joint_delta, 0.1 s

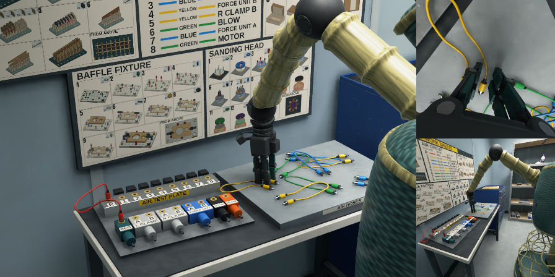R joints 126 -10 -15 92 25 -43 139, 798 -263 42, -7 -3 -100, 35 -94 0, 25. Torso joints 535. Base. Camera -415 921 931, 72 -57 -41, -63 -78 -2

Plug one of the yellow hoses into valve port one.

R498500500500500501500500 B500500500
